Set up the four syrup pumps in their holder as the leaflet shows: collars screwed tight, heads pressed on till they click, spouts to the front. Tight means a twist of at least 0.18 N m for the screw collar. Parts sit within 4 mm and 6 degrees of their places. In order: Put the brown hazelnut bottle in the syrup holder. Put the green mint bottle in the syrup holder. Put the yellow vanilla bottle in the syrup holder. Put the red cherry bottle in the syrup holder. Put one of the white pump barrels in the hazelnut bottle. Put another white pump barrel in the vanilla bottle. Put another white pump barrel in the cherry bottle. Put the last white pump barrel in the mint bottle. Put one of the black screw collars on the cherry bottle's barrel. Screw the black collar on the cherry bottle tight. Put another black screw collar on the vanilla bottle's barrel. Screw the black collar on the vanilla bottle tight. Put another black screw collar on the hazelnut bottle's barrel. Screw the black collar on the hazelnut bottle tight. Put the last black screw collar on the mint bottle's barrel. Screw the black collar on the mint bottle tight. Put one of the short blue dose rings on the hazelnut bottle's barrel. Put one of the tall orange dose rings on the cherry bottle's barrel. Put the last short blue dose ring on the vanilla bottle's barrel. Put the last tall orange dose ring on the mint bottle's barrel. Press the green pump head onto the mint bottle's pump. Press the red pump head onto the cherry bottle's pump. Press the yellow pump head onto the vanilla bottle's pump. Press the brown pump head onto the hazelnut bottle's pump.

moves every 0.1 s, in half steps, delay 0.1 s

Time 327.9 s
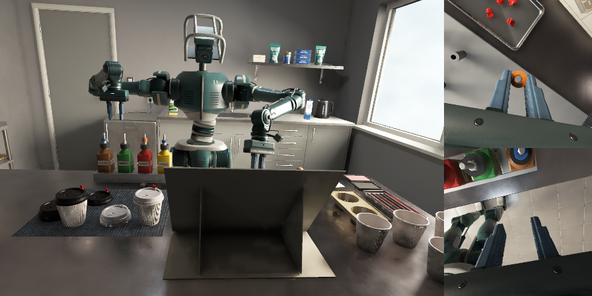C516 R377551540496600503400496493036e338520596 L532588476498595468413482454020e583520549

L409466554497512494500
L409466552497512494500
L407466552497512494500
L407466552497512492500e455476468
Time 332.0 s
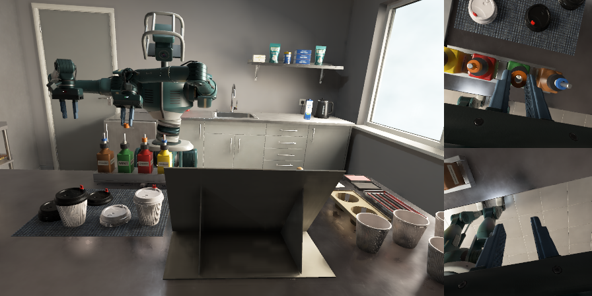C516 R327551537496600503400496493036e289520593 L398556523503590457400500494020e473498528

B500494500
hold
hold
hold
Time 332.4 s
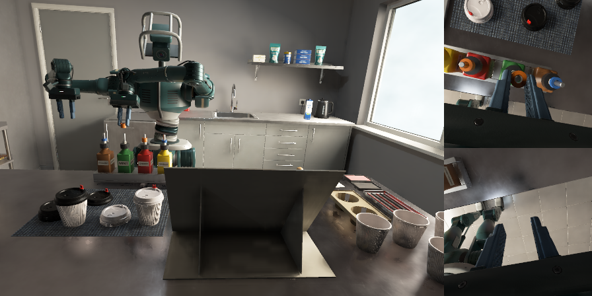C516 R325551537496600503400496493036e286520593 L396556523503590457400500494020e469498528

hold
hold
hold
hold
L500506500
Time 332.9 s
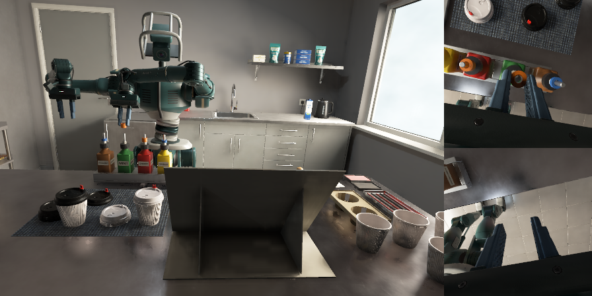C516 R325551537496600503400496493036e286520593 L396556523503590457400500494020e469498528

L500512498
L502520498
L502522498
L500522500
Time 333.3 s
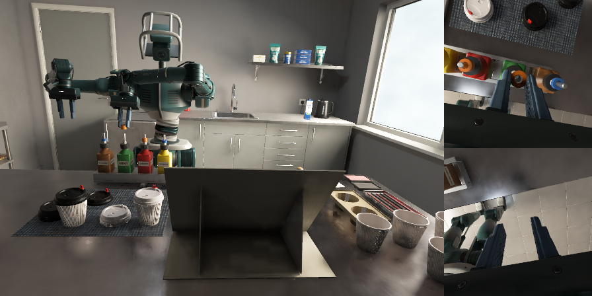C516 R325551537496600503400496493036e286520593 L396558523503590457400500494020e469499528

L500518500
L500518500
L500518498
L500522500
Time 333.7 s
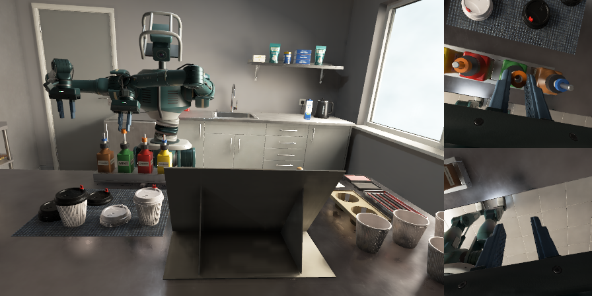C516 R325551537496600503400496493036e286520593 L396562523503590457400500494020e469501527

L500526500
L500528502
L500526500
L500520500
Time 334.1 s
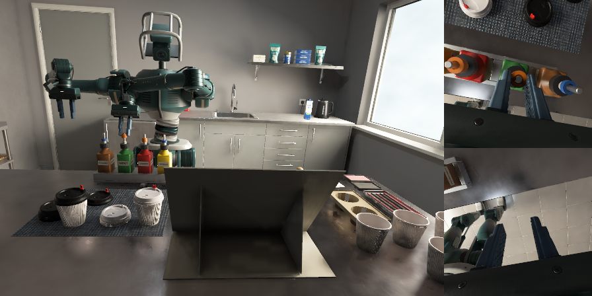C516 R325551537496600503400496493036e286520593 L396567523503590457400500494020e469504527

L500514500
hold
hold
hold
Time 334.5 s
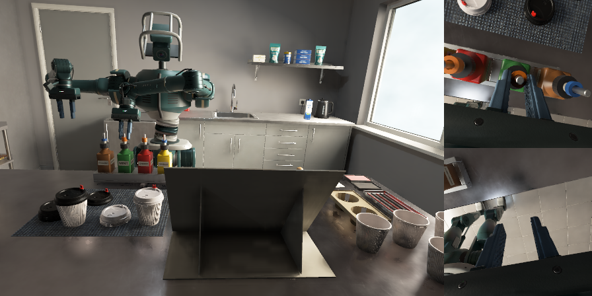C516 R325551537496600503400496493036e286520593 L396570523503590457400500494020e468506526

L498494500
L498488500
L500480500
L502476500
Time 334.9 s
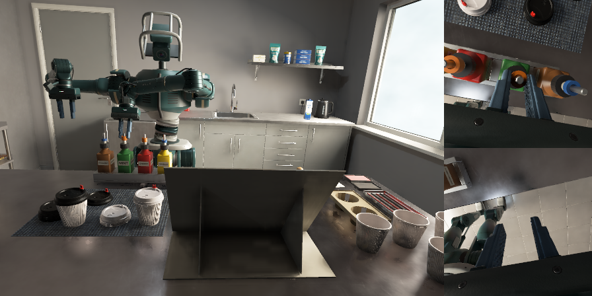C516 R325551537496600503400496493036e286520593 L396569523503590457400500494020e468505526

L502478500
L500484500
hold
L500496500
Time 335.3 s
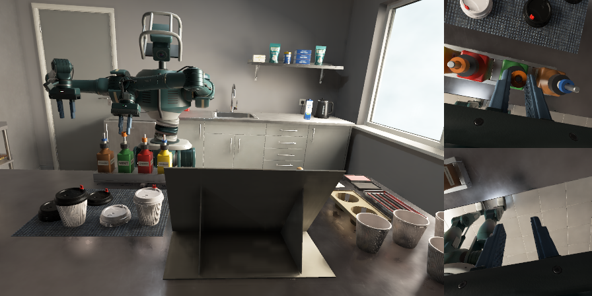C516 R325551537496600503400496493036e286520593 L396565523503590457400500494020e469503527

hold
hold
L500506500
L500514498
L500522500e494502501
